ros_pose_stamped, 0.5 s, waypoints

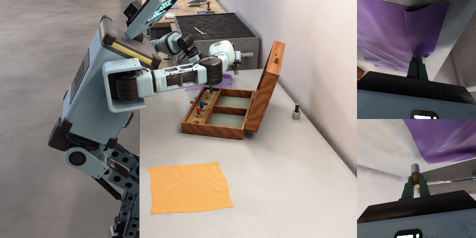R 652 158 83, 48 53 -70, -82 56 -14, 14. L 520 255 20, 46 -20 -87, 40 92 0, 2. Base. Camera -9 -1659 794, 17 87 -47, 98 -21 -4
right_pose: {position: {x: 0.6518, y: 0.1585, z: 0.0831}, orientation: {x: -0.456, y: 0.800, z: 0.122, w: 0.371}}
right_gripper: {position: 0.0141}
left_pose: {position: {x: 0.5196, y: 0.2548, z: 0.0197}, orientation: {x: 0.198, y: 0.945, z: -0.053, w: 0.253}}
left_gripper: {position: 0.0019}
base: {forward: 0.0000, left: 0.0000, turn_left: 0.000}

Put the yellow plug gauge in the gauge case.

right_pose: {position: {x: 0.6132, y: 0.1144, z: 0.1262}, orientation: {x: -0.427, y: 0.823, z: 0.115, w: 0.358}}
right_gripper: {position: 0.0000}
left_pose: {position: {x: 0.5202, y: 0.2551, z: 0.0170}, orientation: {x: 0.198, y: 0.945, z: -0.053, w: 0.253}}
left_gripper: {position: 0.0159}
